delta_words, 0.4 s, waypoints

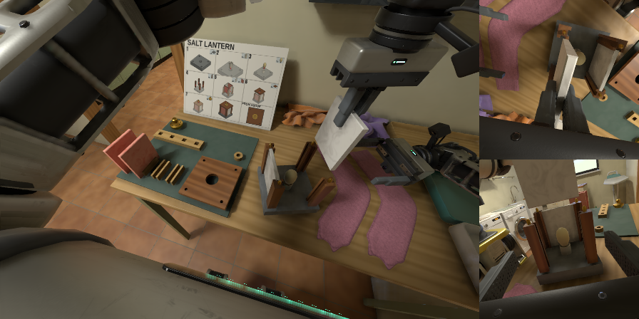R 325 328 253, -100 1 -4, -4 0 100, 110. L 199 189 245, 0 100 0, -100 0 -5, 10. Base. Head 14 52. Camera 469, 0 79 62, 100 0 0

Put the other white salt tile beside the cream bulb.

R right 0 L right 2 down 14 near 1 tipaway 0 close 10 B500500500
